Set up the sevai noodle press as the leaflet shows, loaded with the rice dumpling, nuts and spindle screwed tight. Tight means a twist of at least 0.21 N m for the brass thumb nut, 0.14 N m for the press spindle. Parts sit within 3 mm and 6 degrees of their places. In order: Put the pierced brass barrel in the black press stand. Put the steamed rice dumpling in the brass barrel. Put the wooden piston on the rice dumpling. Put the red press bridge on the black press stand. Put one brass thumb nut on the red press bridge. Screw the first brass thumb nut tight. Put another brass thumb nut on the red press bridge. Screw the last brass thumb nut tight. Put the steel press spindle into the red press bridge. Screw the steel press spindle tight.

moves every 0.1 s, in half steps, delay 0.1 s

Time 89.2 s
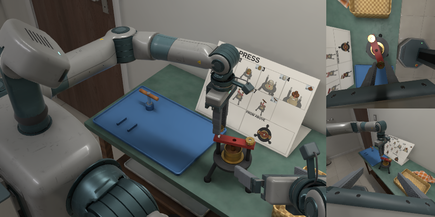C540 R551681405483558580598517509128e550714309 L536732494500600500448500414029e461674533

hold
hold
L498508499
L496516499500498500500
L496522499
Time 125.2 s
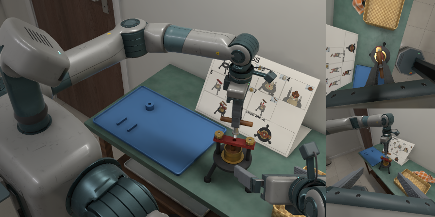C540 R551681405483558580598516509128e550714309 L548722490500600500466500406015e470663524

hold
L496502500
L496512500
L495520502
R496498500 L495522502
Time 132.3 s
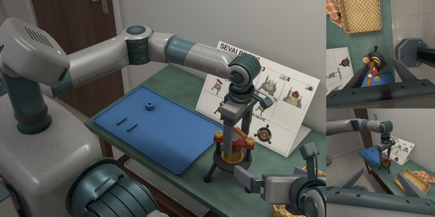C540 R551681405483558580598517509128e550714309 L547730476500600500439500421090e473666520

L450498473500468500500
L449500498498468499500
L453500517498466499500
L465500536498466499500
L482498549500466500500
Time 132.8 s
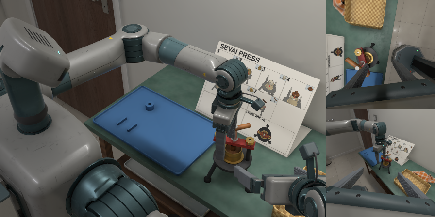C540 R551681405483558580598517509128e550714309 L538730473501600500460500408090e470667524

L503498555499468502500
L522498555499468502500
L544500548500468500500
L559500537500466500500
L568498517503466499500
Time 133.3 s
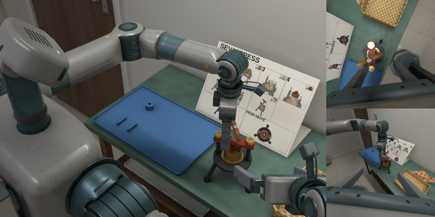C540 R551681405483558580598516509128e550714309 L541730483500600499483499401089e467668527

L570498501503468499500
L562498483501472498500
L546498479501476498500
L511498498
L478498524
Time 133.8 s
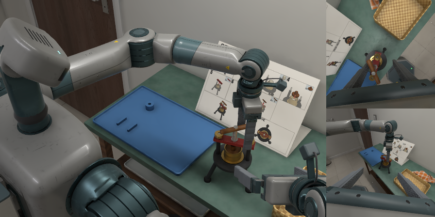C540 R551681405483558580598517509128e550714309 L555731483499600499505500400090e476667517

L459498542501498498500
L453498544
L467498530
hold
hold
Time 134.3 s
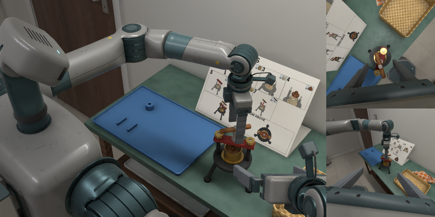C540 R551681406483558580598516509128e550714309 L548731490500600500507500400090e470667524

L496498499500500500460
L496498499500500500460
L496498500500500500460
L496498500500500500460
L497498501500500500460
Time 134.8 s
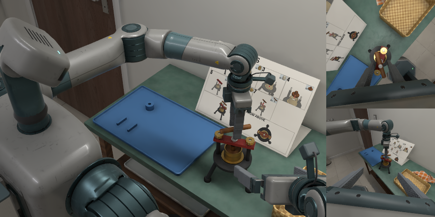C540 R551681405483558580598517509128e550714309 L548731490500600500507500400035e470667524

L498498499500500500488
hold
hold
L498498499501530498495
L498498499501562498504
L498498499500586500500
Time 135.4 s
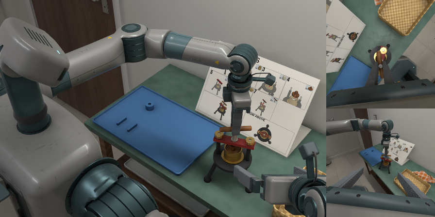C540 R551681405483558580598516509128e550714309 L548731490500600500498500400015e470667524

L498498499500588500500
L498498499500564500500
hold
L496498499500514500504
hold
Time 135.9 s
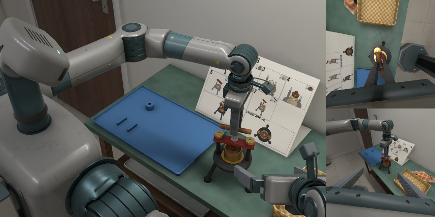C540 R551681405483558580598517509128e550714309 L548731490500600500455500411018e470666524

hold
L496498499500502500504
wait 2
L496498499498502499520
hold
L495494502501502498503
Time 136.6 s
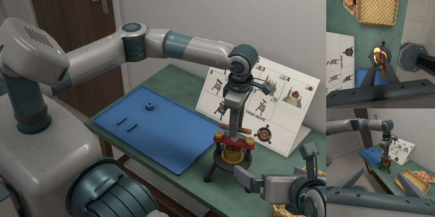C540 R551681405483558580598516509128e550714309 L548731490500600500453500411038e470666524

L488474504504502491500
L476454506504502482517
L445448511505502474500
L413456514507502471517e407494583
L390468519508502467500
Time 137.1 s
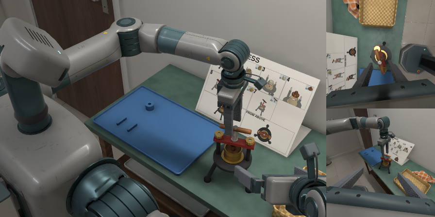C540 R551681405483557580598517509128e550714309 L545725491508600502452506412058e464664530

L382474518508504467516
L382476520508504469500
L387478517507504471508
L403480515505502474500
L421484511505502481500
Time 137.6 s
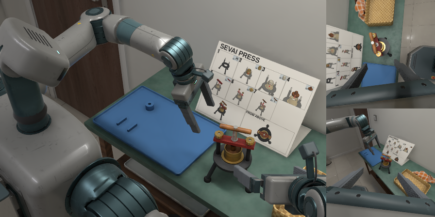C540 R551681405483557580598517509128e550714309 L522719495533594508454523414100e439664548

L450490507
L475496503501500496500
hold
hold
hold
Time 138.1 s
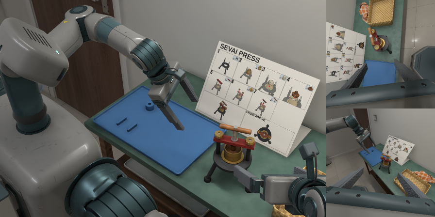C540 R551681405483557580598517509128e550714309 L512717496541590510456530415100e428665553

hold
hold
hold
L496498500
hold
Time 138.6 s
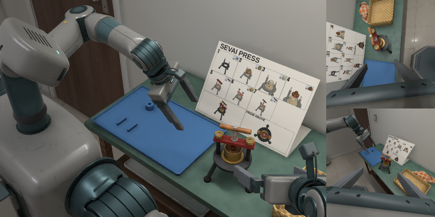C540 R551681405483558580598516509128e550714309 L512717497541591510456529415100e428665553

hold
hold
hold
hold
hold
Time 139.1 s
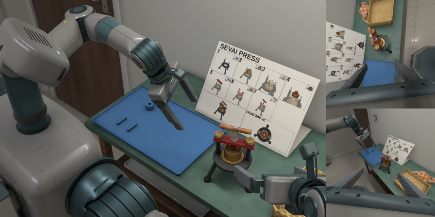C540 R551681405483558580598516509128e550714309 L511717497541591510456529415100e428665553

done
